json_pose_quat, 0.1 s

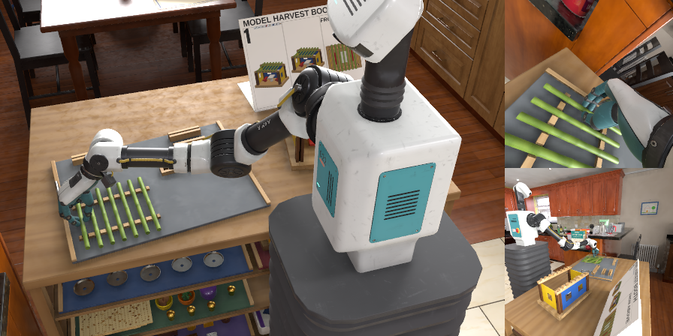R 542 -475 30, 0 0 -100, 99 12 0, 7, tips 15 37 124, 24 59 125, 6 58 125, -10 42 56, -22 41 51. Base. Camera 373 673 1076, -19 -75 -64, -97 26 -2
{"arm": {"position": [0.542, -0.475, 0.030], "rotation": [0.002, -0.664, -0.748, -0.001], "gripper": 0.007, "thumb": [0.015, 0.037, 0.124], "index": [0.024, 0.059, 0.125], "middle": [0.006, 0.058, 0.125], "ring": [-0.010, 0.042, 0.056], "little": [-0.022, 0.041, 0.051]}, "base": [0.000, 0.000, 0.000]}

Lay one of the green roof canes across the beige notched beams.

{"arm": {"position": [0.541, -0.475, 0.036], "gripper": 0.000, "thumb": [0.016, 0.046, 0.121], "index": [0.023, 0.055, 0.124], "middle": [0.006, 0.054, 0.123], "ring": [-0.010, 0.044, 0.055], "little": [-0.021, 0.041, 0.052]}}
